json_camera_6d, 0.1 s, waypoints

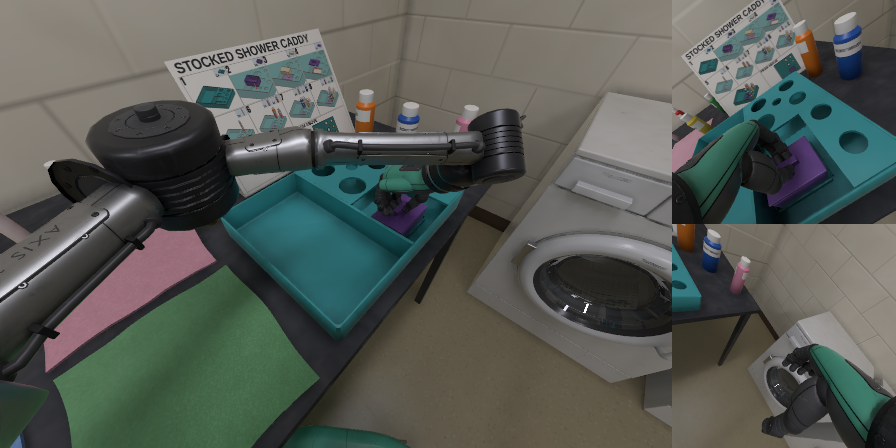R 493 -3 258, 2 68 73, 27 -71 65, 82, tips 15 -2 124, 21 95 125, 3 95 125, -13 95 121, -27 96 106. L 131 -37 480, 8 58 81, 68 56 -47, 6, tips 16 -38 123, 21 -59 125, 5 -58 124, -13 -54 121, -28 -55 109. Base. Head 6 34. Camera 391, -2 -68 -73
{"right": {"position": [0.493, -0.003, 0.258], "rotation": [-0.964, -0.180, 0.196, 0.266, -0.713, 0.649], "gripper": 0.082, "thumb": [0.015, -0.002, 0.124], "index": [0.021, 0.095, 0.125], "middle": [0.003, 0.095, 0.125], "ring": [-0.013, 0.095, 0.121], "little": [-0.027, 0.096, 0.106]}, "left": {"position": [0.131, -0.037, 0.480], "rotation": [0.724, -0.594, 0.350, 0.684, 0.559, -0.469], "gripper": 0.006, "thumb": [0.016, -0.038, 0.123], "index": [0.021, -0.059, 0.125], "middle": [0.005, -0.058, 0.124], "ring": [-0.013, -0.054, 0.121], "little": [-0.028, -0.055, 0.109]}, "base": [0.000, 0.000, 0.000], "head": [0.098, 0.601]}

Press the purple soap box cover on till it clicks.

{"right": {"position": [0.493, -0.003, 0.258], "rotation": [-0.964, -0.180, 0.196, 0.266, -0.713, 0.649], "gripper": 0.082, "thumb": [0.015, -0.002, 0.124], "index": [0.021, 0.095, 0.125], "middle": [0.004, 0.094, 0.125], "ring": [-0.013, 0.096, 0.121], "little": [-0.027, 0.096, 0.106]}, "left": {"position": [0.131, -0.034, 0.483], "rotation": [0.728, -0.595, 0.340, 0.680, 0.565, -0.467], "gripper": 0.000, "thumb": [0.019, -0.066, 0.110], "index": [0.020, -0.043, 0.119], "middle": [0.005, -0.049, 0.120], "ring": [-0.012, -0.051, 0.120], "little": [-0.028, -0.055, 0.109]}, "base": [0.000, 0.000, -0.001], "head": [0.102, 0.601]}
